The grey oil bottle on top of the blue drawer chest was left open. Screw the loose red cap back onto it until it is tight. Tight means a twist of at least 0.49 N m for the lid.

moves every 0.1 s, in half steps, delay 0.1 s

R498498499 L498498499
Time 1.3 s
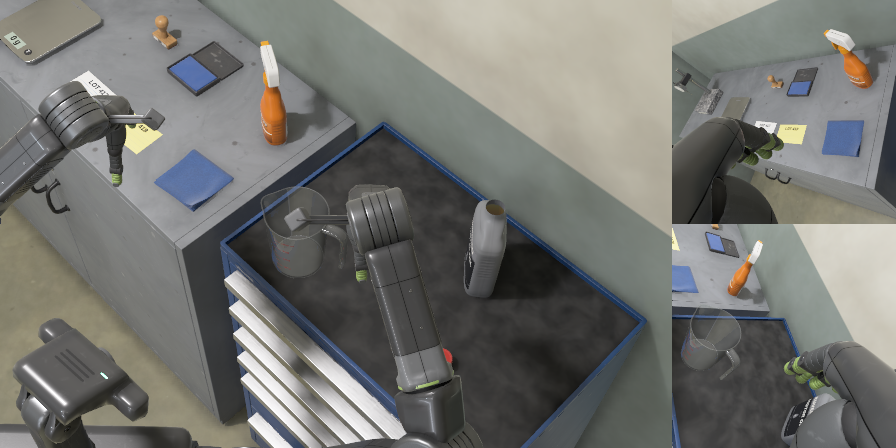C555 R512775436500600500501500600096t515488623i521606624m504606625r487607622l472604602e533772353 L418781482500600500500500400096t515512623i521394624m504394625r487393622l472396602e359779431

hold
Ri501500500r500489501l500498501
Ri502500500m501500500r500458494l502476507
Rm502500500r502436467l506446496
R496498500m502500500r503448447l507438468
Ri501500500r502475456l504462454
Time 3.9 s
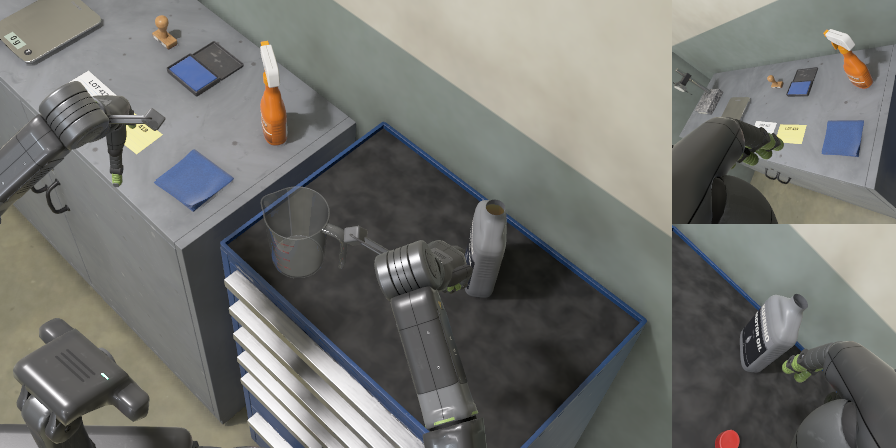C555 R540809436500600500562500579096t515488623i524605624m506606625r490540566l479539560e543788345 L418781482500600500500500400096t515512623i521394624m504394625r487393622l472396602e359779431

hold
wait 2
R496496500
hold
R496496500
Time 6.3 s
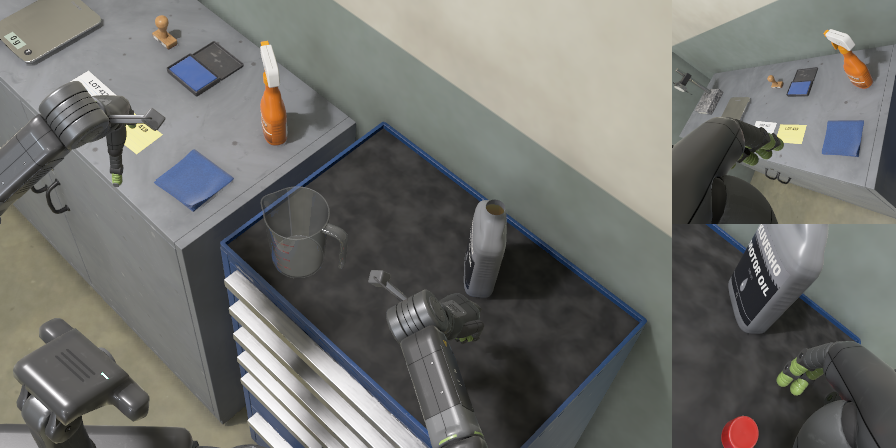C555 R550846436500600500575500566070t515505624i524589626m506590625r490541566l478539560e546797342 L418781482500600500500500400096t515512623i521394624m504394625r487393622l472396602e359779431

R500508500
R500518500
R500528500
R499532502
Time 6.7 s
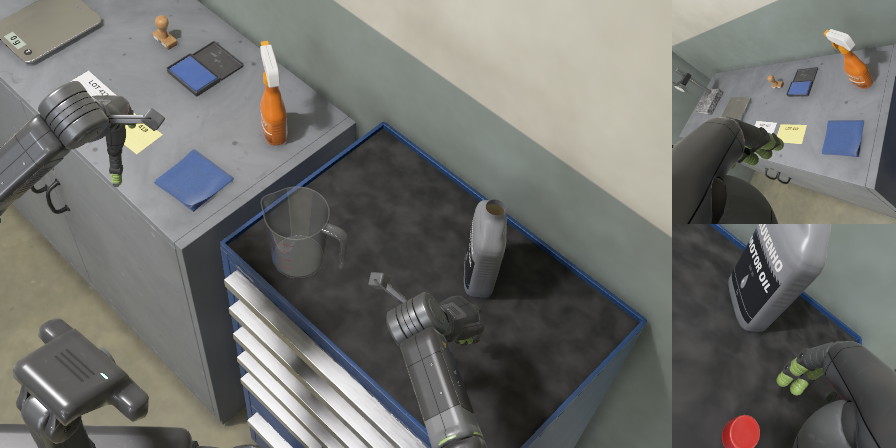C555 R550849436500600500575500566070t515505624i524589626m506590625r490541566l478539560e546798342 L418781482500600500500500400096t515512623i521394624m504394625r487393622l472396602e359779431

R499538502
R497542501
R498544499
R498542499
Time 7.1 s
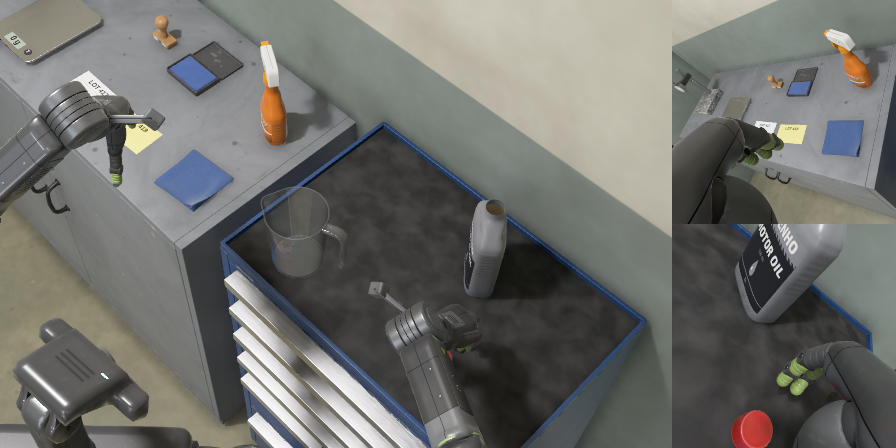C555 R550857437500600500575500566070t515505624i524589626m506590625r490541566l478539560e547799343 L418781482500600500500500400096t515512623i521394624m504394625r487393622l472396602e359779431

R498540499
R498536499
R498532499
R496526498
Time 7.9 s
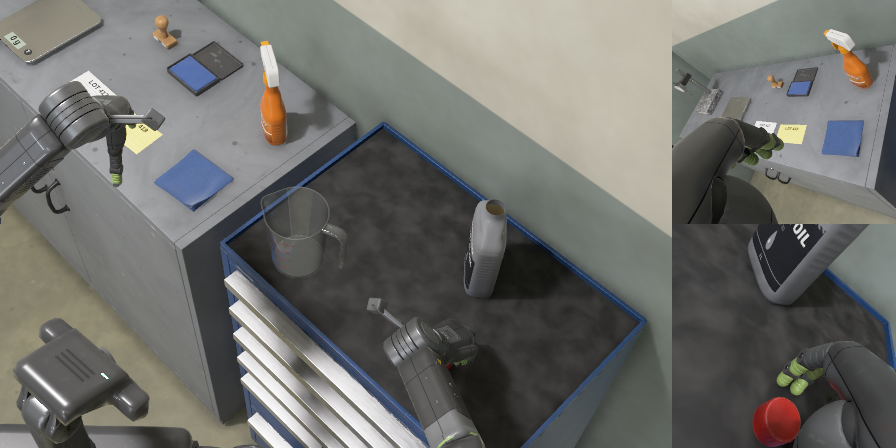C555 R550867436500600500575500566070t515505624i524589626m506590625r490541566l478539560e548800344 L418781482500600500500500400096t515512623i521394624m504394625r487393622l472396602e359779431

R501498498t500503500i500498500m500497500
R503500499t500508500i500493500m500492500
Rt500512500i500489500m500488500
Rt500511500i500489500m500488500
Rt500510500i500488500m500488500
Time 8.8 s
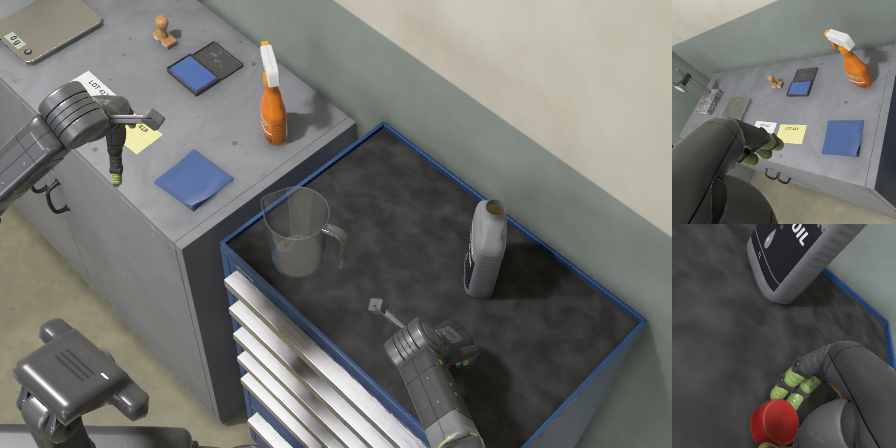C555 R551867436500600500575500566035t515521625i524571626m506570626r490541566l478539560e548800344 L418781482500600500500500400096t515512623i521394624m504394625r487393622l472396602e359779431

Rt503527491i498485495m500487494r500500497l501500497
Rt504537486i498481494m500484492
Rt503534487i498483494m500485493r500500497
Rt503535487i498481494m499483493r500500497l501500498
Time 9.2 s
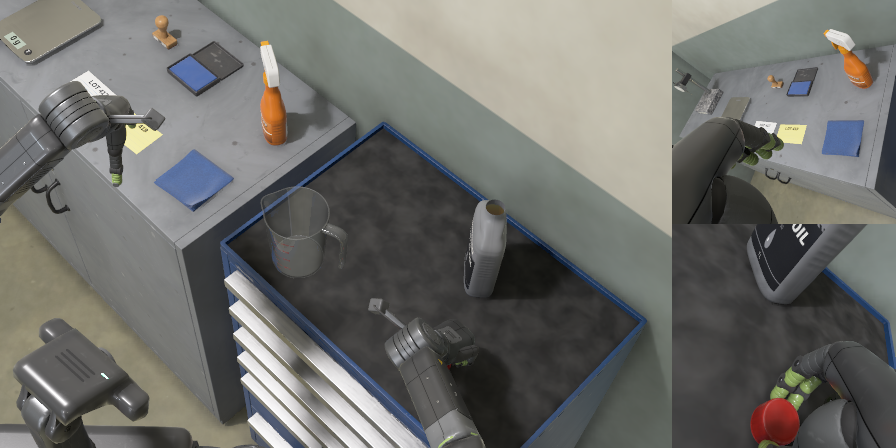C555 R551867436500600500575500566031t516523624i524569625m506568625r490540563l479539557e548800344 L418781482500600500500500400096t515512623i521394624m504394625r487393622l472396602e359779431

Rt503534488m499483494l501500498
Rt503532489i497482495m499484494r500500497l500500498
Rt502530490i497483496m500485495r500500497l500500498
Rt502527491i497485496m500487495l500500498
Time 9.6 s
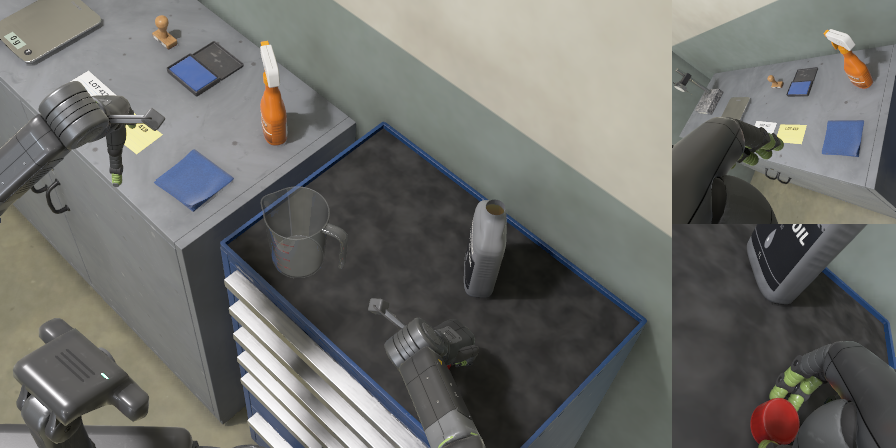C555 R551867436500600500575500566031t516523624i524569625m505568625r490540560l479540554e548800344 L418781482500600500500500400096t515512623i521394624m504394625r487393622l472396602e359779431

Rt502525493i498486496m500488496r500501497l500501498
Rt501523493i498487496m500489496l500501498
R498494499t501521495i498488497m500490497 L496494498
R498482499t501520495r500501499l500501499e500484500 L497482496e513498505
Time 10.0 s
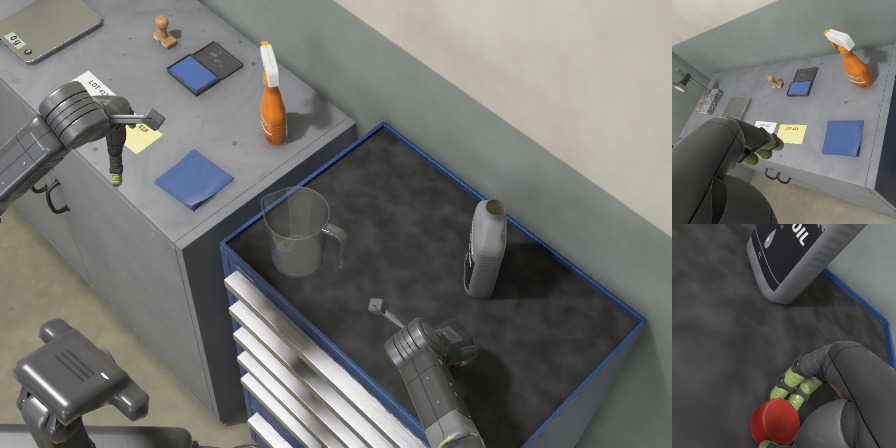C555 R551867436500600500575500566031t515522624i524569625m506568625r490541557l478541552e548800344 L418781482500600500500500400096t515512623i521394624m504394625r487393622l472396602e359779431

R498466499e500466500 L497466496e519490507
R498450499t501522494r499501499l500501499e503452499 L497450496e524478506
R496440498t502524494i499488497r499501499e503448499 L496440498e525466499
R496434498t502525493i499487497m500489496e502448496 L498436499e527458496
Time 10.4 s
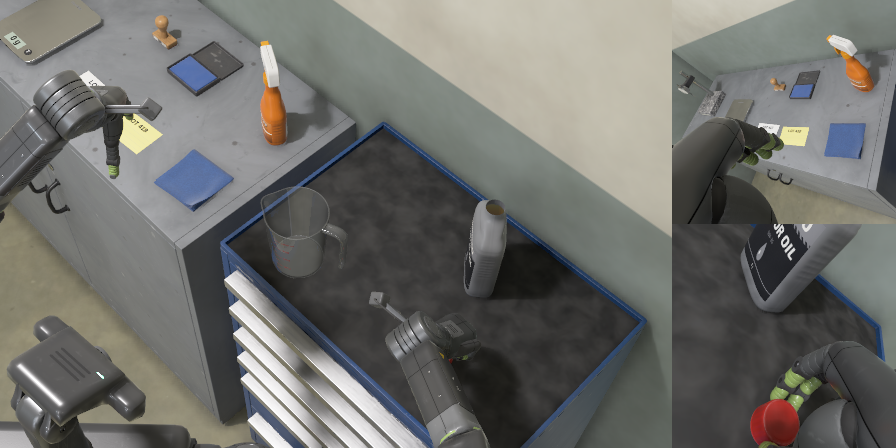C555 R551859436500600500575500566031t515522624i524569625m506568625r490542556l478542551e548792344 L418772481500600500500500400096t515512623i521394624m504394625r487393622l472396602e363775431

R497438501t502526492i498486496m500488495r500501499e503450499 L497440501e522458496
R497444501e502452501 L497446501e519460498
R499450502t502525493m500488496e504452502 L496452503e516462499
R497452501e502452501 L496456503e513464500
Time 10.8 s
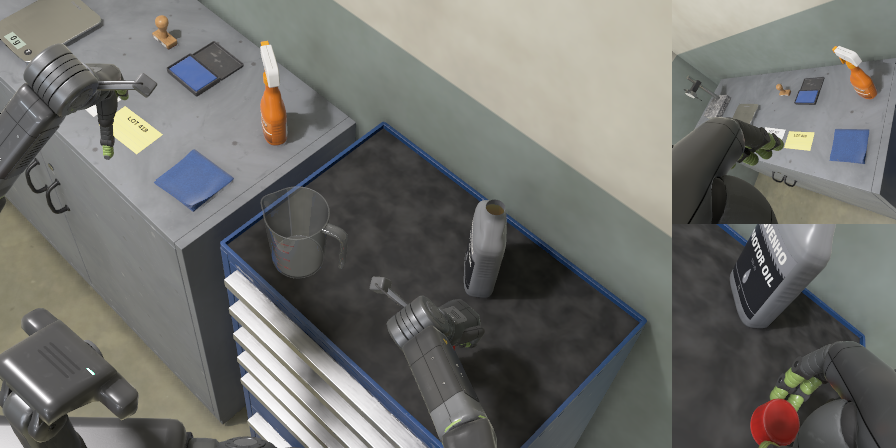C555 R551848436500600500575500566031t515522624i524569625m506568625r490543556l478542551e548783344 L418761481500600500500500400096t515512623i521394624m504394625r487393622l472396602e366767431

R497454501e502454501 L496456503e512462499
R497454501e502454501 L497456501e510460498
R498460499e501456503 L497462501e504464502
R498472499t502524494i499487497m500489496e503462504 L497474501e500472504
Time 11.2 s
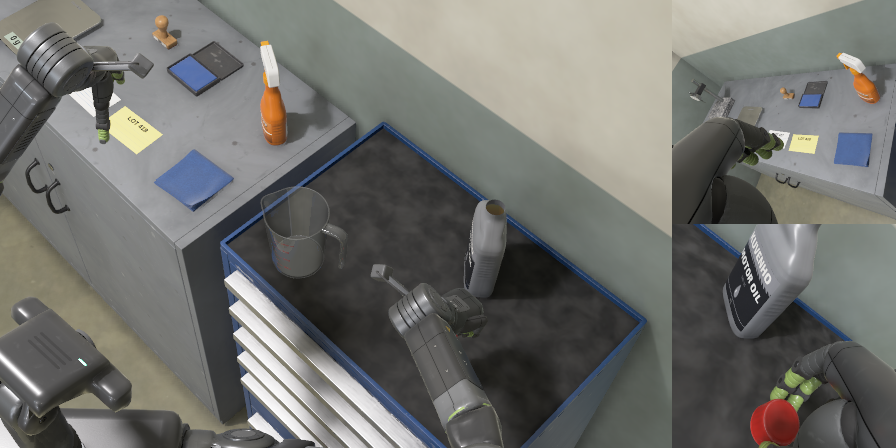C555 R551840436500600500575500566031t515522624i524569625m506568625r490543556l478542551e549774344 L418753482500600500500500400096t515512623i521394624m504394625r487393622l472396602e368760431

Re501478503
Rt502523494i498488497
Rm500490496
Rt501522494
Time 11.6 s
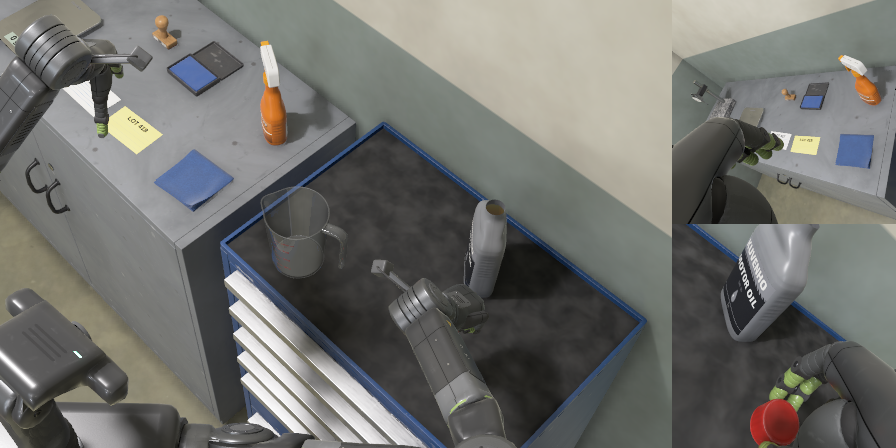C555 R550839437500600500575500566031t515522624i524569626m506568625r490543556l478542551e549771345 L418752482500600500500500400096t515512623i521394624m504394625r487393622l472396602e367759432

hold
R498494499
R498484504500494500500
R500470509500488500500
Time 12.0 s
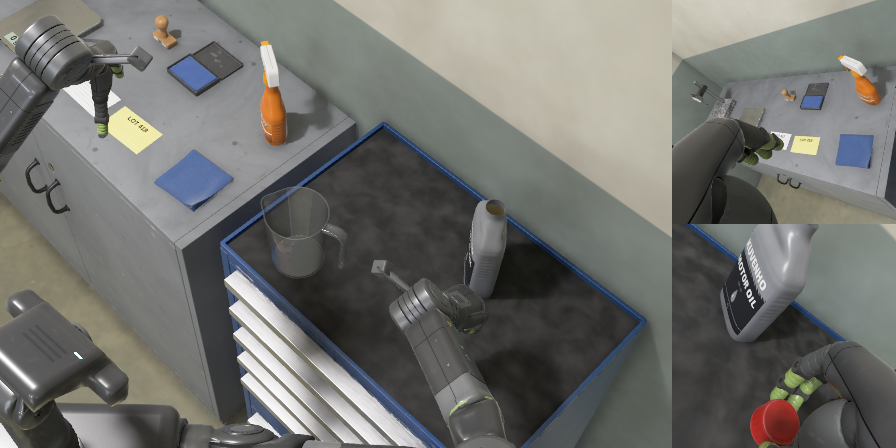C555 R551838437500600500574500567031t515522624i524569626m506568625r490543556l478542551e549771344 L418752482500600500500500400096t515512623i521394624m504394625r487393622l472396602e367758432

R503456513500482500500
R506448514500480500500
R509444518500478500500
R510444523500476500500
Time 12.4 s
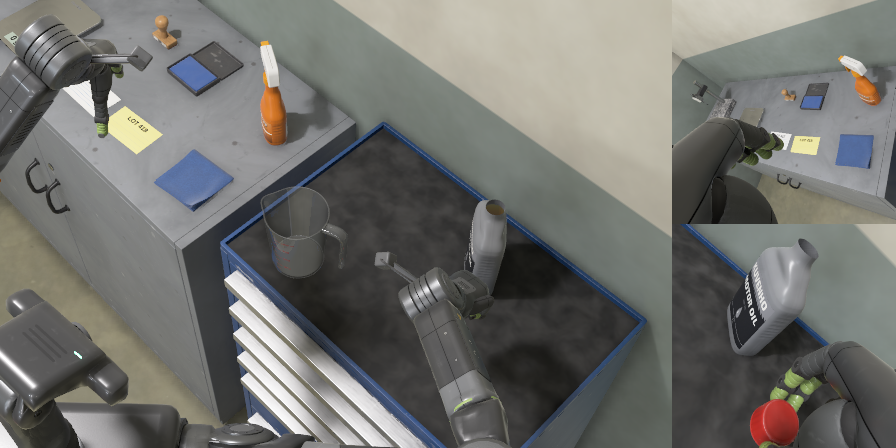C555 R552830439500600500565500576031t515522624i524569626m506568625r490543556l478542551e548770343 L418752482500600500500500400096t515512623i521394624m504394625r487393622l472396602e367758432

R509444530500474500500
R512444533500472500500
R515444537501470498500
R516446540501468498500
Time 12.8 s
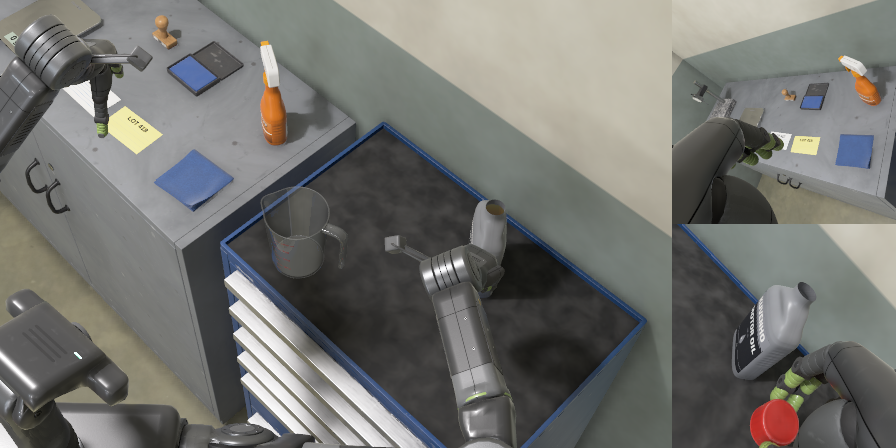C555 R555819446500600500550500586031t515522624i524569626m506568625r490543556l478542551e550773346 L418752482500600500500500400096t515512623i521394624m504394625r487393622l472396602e367758432

R516448542500468500500
R519450546500468500500
R519456546501470498500e519598577
R519468541503474499500e510636602
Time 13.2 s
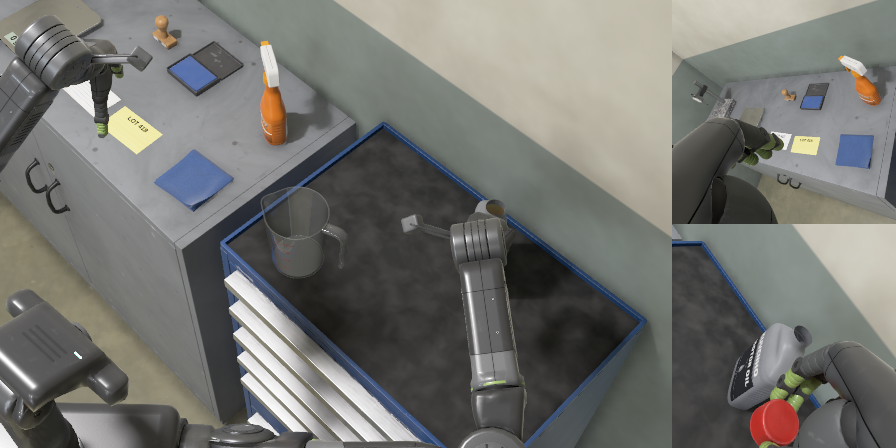C555 R559810454500600500531500595031t515522624i524569626m506568625r490543556l478542551e553785357 L418752482500600500500500400096t515512623i521394624m504394625r487393622l472396602e367758431

R517474541502476501500e496636620
R520474549500474500500
R517472558499470497500
R518472561499470497500
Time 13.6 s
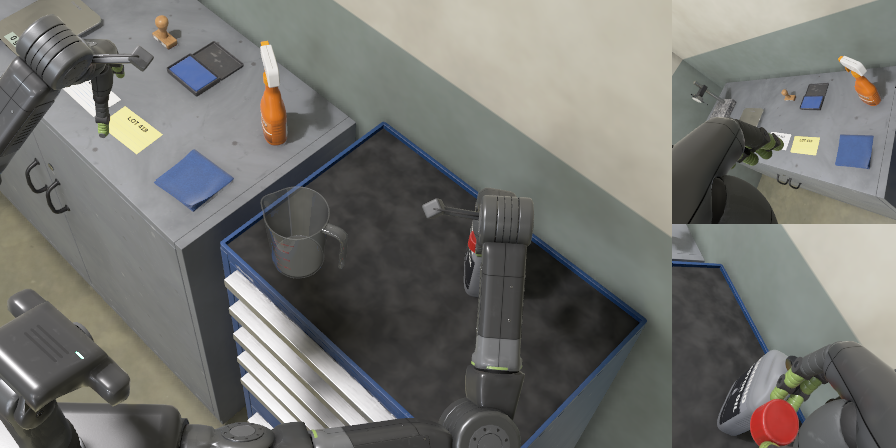C555 R563806464499600500514500599031t515522624i524569626m506568625r490543556l478542551e550805380 L418752482500600500500500400096t515512623i521394624m504394625r487393622l472396602e367758431

R520474558499472497500t503523494
R522480557501472498500
R523486555501474498500
R524492553501476498500
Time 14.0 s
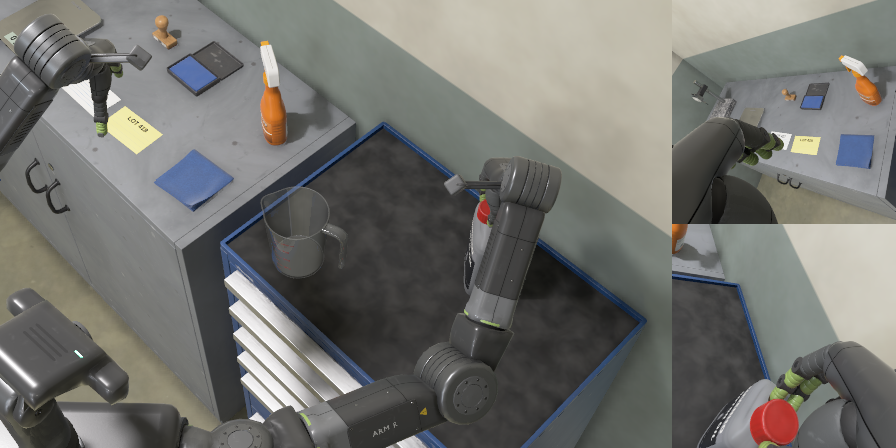C555 R567803475499600500495500600031t515522624i524569626m506568625r490543556l478542551e544801397 L417752482500600500500500400096t515512623i521394624m504394625r487393622l472396602e367758431

R523494550501478498500
R522494545501480498500
R517494536502484496500
R508496520
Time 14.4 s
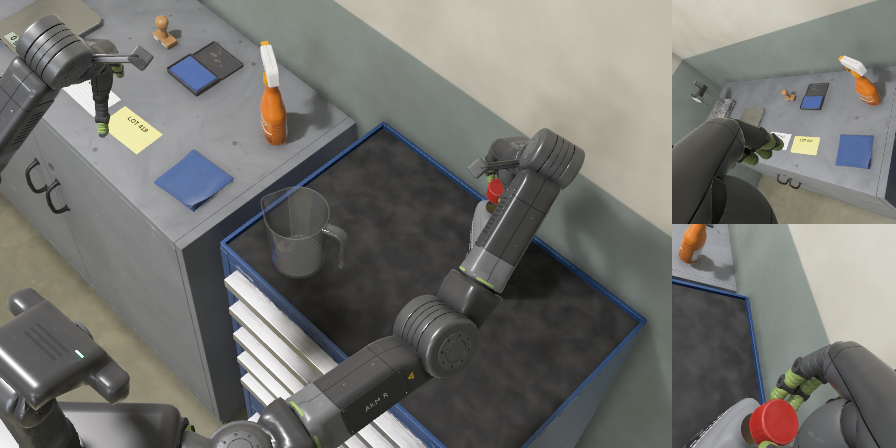C555 R572802485499600499481500598031t515522624i524569626m506568625r490543556l478542551e536789409 L418752482500600500500500400096t515512623i521394624m504394625r487393622l472396602e367758431

hold
hold
hold
hold
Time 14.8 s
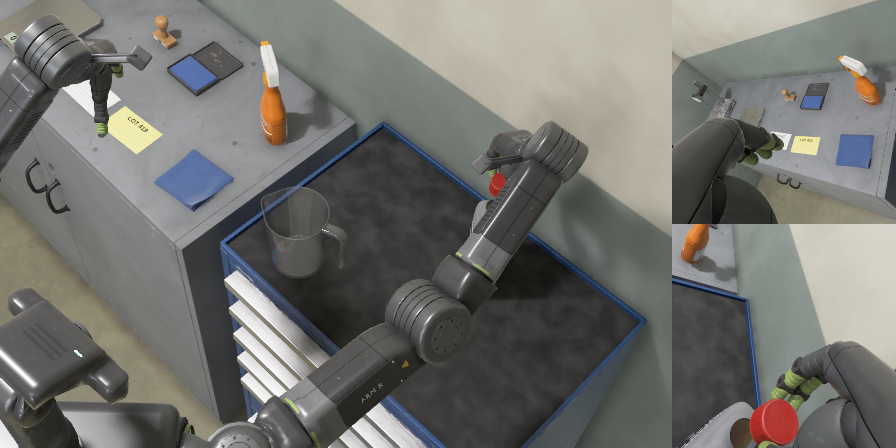C555 R572802486500600500480500598031t515522624i524569626m506568625r490543556l478542551e535787410 L418752482500600500500500400096t515512623i521394624m504394625r487393622l472396602e367758431

hold
hold
R496496495t501523494
hold
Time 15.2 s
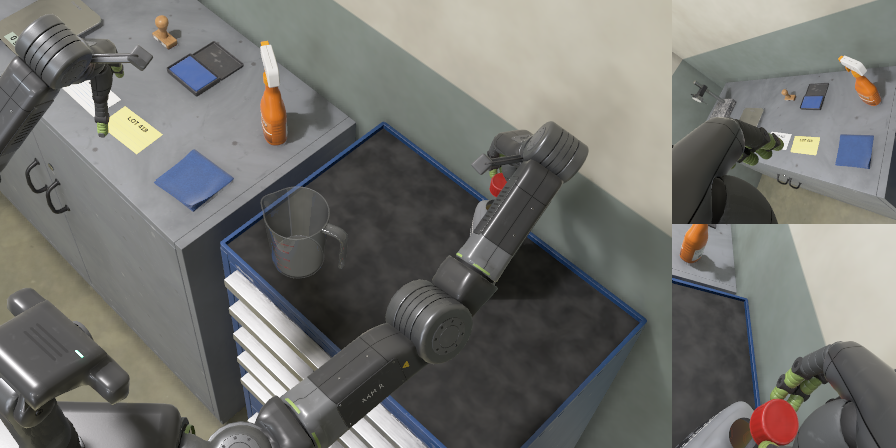C555 R572802486500600500480500598031t515522624i524569626m506568625r490543556l478542551e535787409 L418752482500600500500500400096t515512623i521394624m504394625r487393622l472396602e367758431

R497496494
hold
hold
R496498495
R496504495
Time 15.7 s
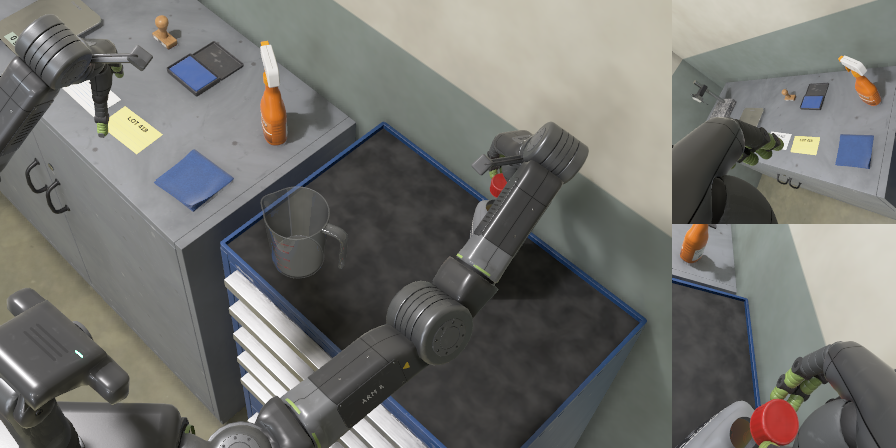C555 R572802485500600500480500598031t515522624i524569626m506568625r490543556l478542551e535787409 L418752482500600500500500400096t515512623i521394624m504394625r487393622l472396602e367758431

R494512495
R494520495
R496526495
R496528495
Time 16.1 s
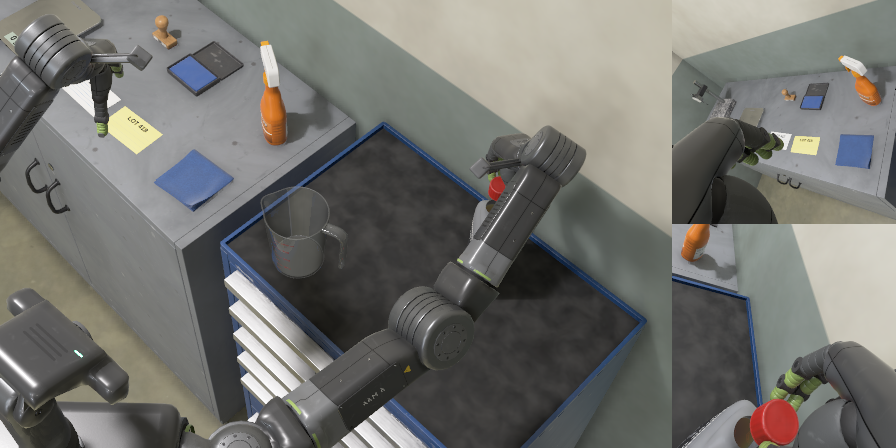C555 R572805485500600500480500598031t515522624i524569626m506568625r490543556l478542551e537792408 L418752482500600500500500400096t515512623i521394624m504394625r487393622l472396602e367758431

R496526495
R494524495
R496520495
hold
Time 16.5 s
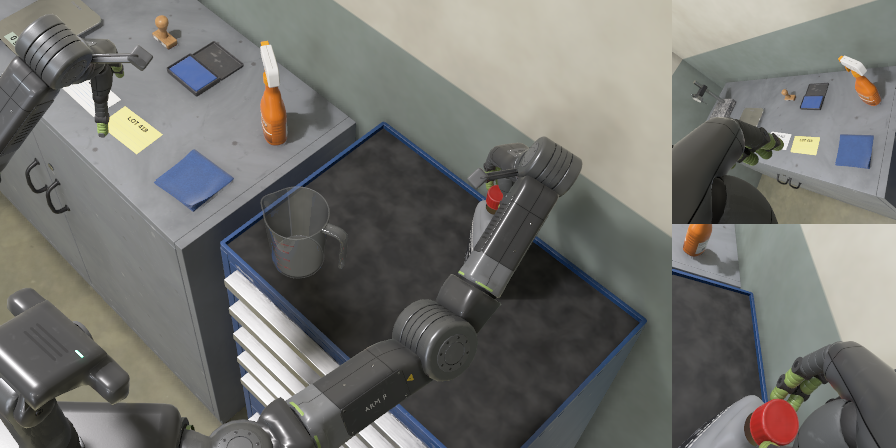C555 R572811485500600500480500598031t515522624i524569626m506568625r490543556l478542551e538797406 L418752482500600500500500400096t515512623i521394624m504394625r487393622l472396602e367758431

R495502497
hold
hold
hold
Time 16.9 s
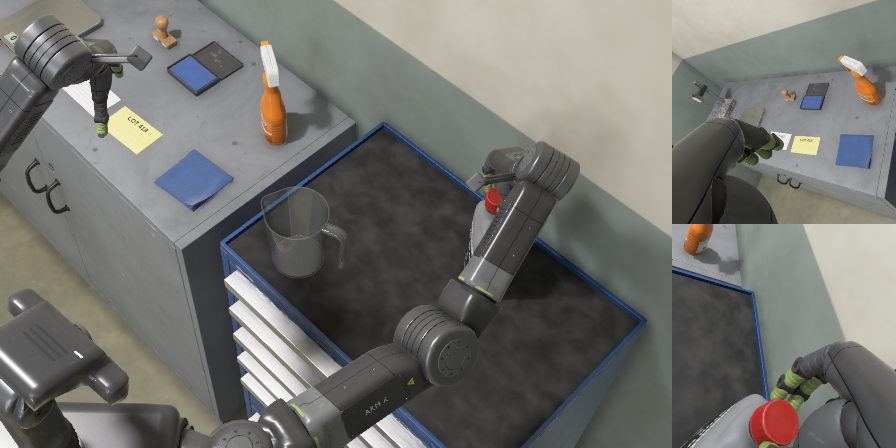C555 R571811485500600501480500598031t515522624i524568626m505568625r490543556l478542551e539797406 L418752482500600500500500400096t515512623i521394624m504394625r487393622l472396602e367758431

hold
hold
hold
hold
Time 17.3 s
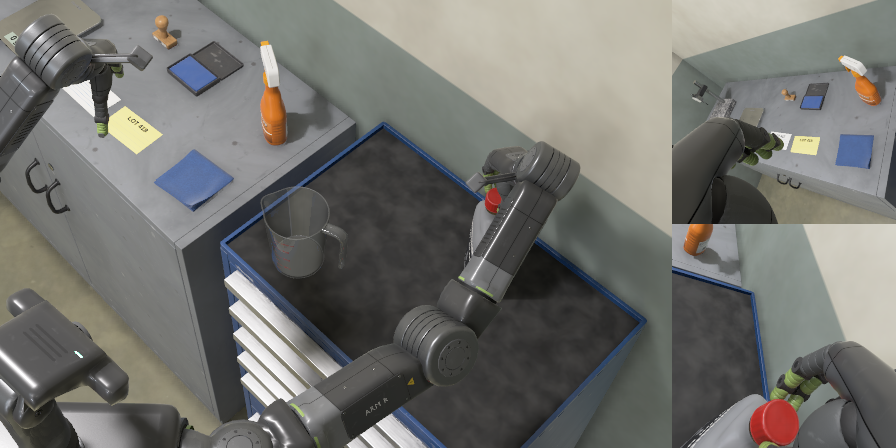C555 R571812485500600501480499598031t515522624i524568626m505568625r490543556l478542551e539797406 L418752482500600500500500400096t515512623i521394624m504394625r487393622l472396602e367758431

hold
R496498498
R498498499
hold
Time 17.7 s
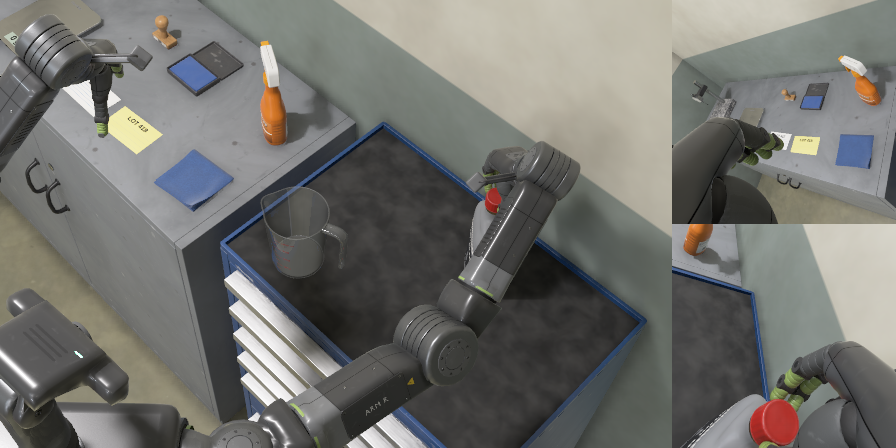C555 R571811485500600500480500598031t515522624i524568626m505568625r490543556l478542551e538797406 L418752482500600500500500400096t515512623i521394624m504394625r487393622l472396602e367758431

R498498499
hold
hold
R496496498
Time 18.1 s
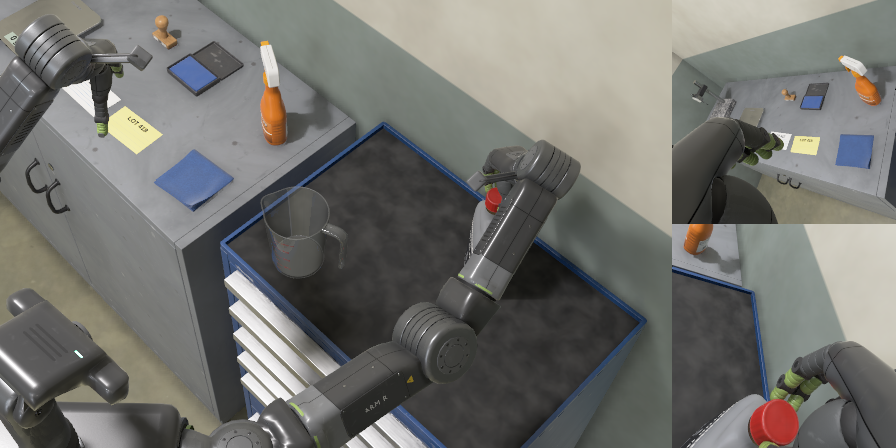C555 R572812485500600500480500598031t515522624i524568626m506568625r490543556l478542551e538797406 L418752482500600500500500400096t515512623i521394624m504394625r487393622l472396602e367758431

hold
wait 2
R497500496
R497502496
R497502496
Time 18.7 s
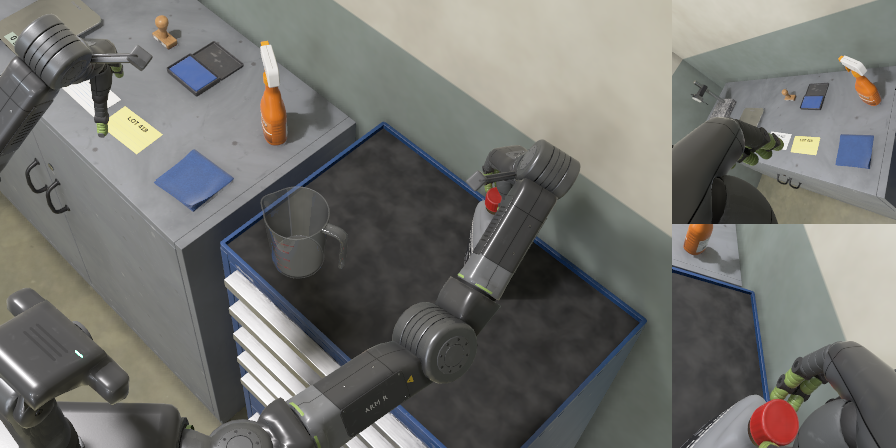C555 R572812485500600500480500598031t515522624i524568626m506568625r490543556l478542551e538797406 L418752482500600500500500400096t515512623i521394624m504394625r487393622l472396602e367758431

R497502496t501524493i498487496m501491497
R496502495
R496502495
R497500496
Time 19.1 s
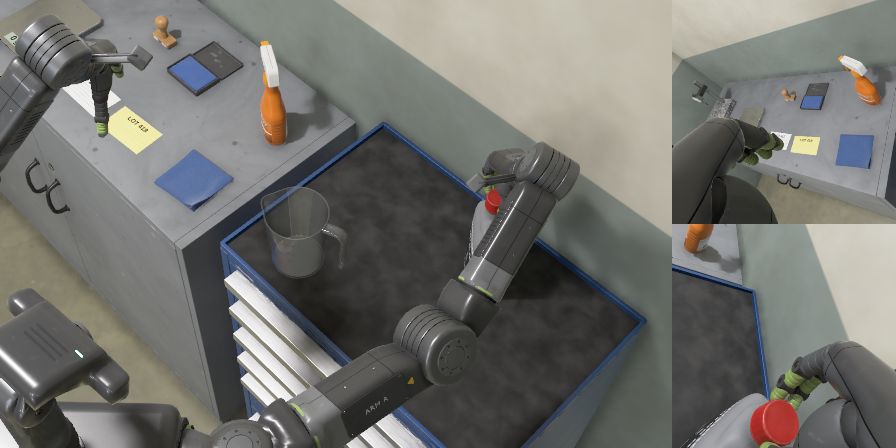C555 R572813485500600500480500598031t514522624i524568625m506568625r490543556l478542551e539798406 L418752482500600500500500400096t515512623i521394624m504394625r487393622l472396602e367758431

R497502496
R496502498t503525493m500490497
R496502498
R497502496
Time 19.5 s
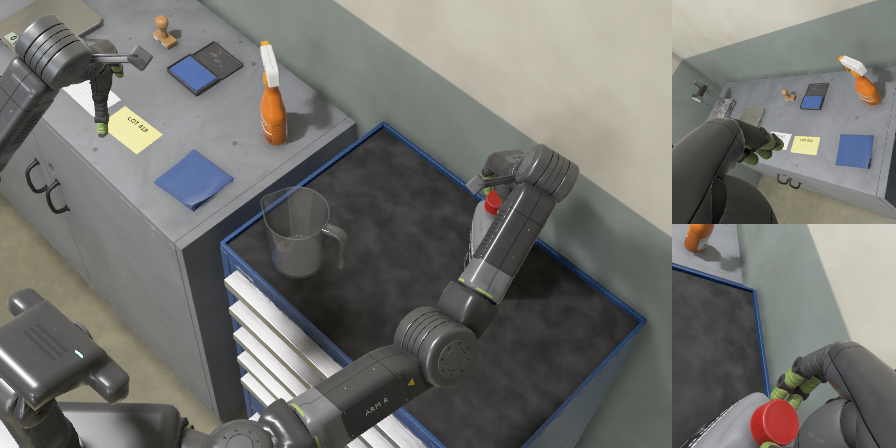C555 R572814485500600500480500598031t514522624i524569625m506568625r490543556l478542551e539798406 L418752482500600500500500400096t515512623i521394624m504394625r487393622l472396602e367758431

R497504496
R497504496
R496502498t504524493
R497502496
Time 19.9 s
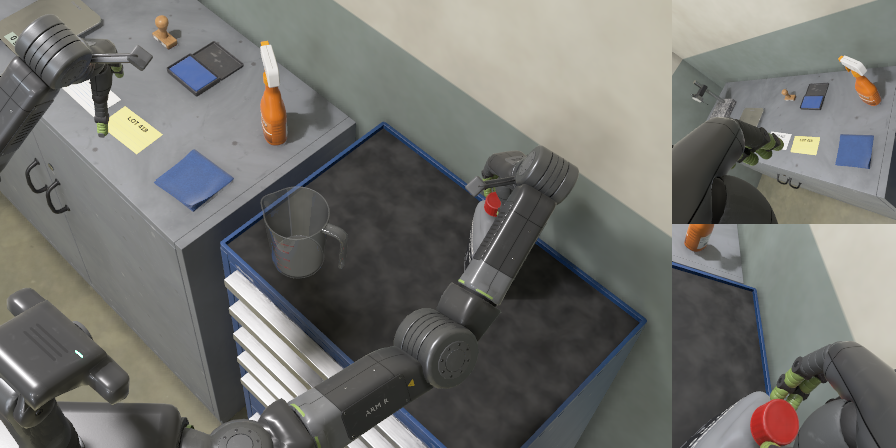C555 R572815485500600500480500598031t514522624i524569625m506568625r490543556l478542551e539799405 L418752482500600500500500400096t515512623i521394624m504394625r487393622l472396602e367758431

R497502496
R496502495
R496504495
R497506496
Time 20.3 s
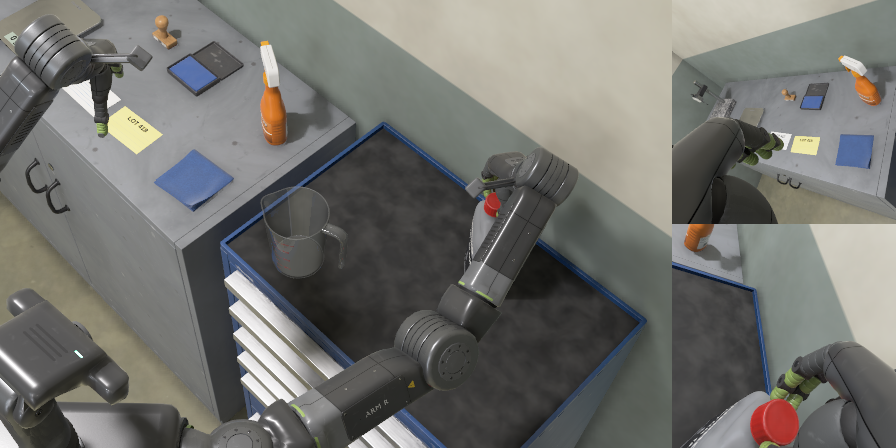C555 R572815485500600501480499598031t515522624i524569625m506568625r490543556l478542551e539800405 L418752482500600500500500400096t515512623i521394624m504394625r487393622l472396602e367758431

R497498496500500500500
hold
hold
hold
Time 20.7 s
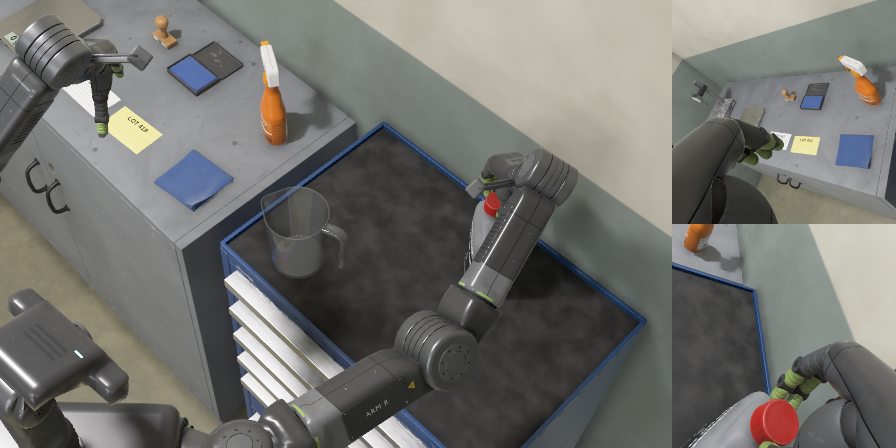C555 R572815485500600501480499598031t515522624i524569625m506568625r490543556l478542551e539800405 L418752482500600500500500400096t515512623i521394624m504394625r487393622l472396602e367758431

hold
hold
hold
R497498496497506501500t504525493i498486496m499489496
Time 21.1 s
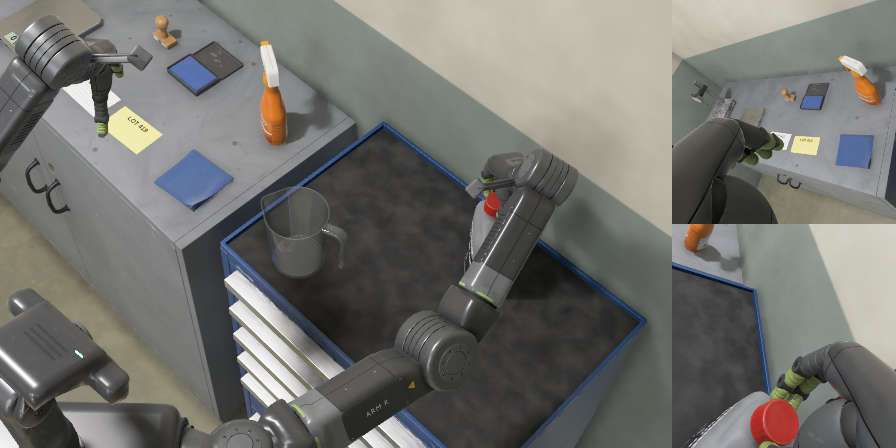C555 R572815485500600501480499598031t515522624i524569625m506568625r490543556l478542551e539800405 L418752482500600500500500400096t515512623i521394624m504394625r487393622l472396602e367758431

R497500496497516501500
R496500498498526499500
R497500496500532500500
R497502496500534500500t504526492
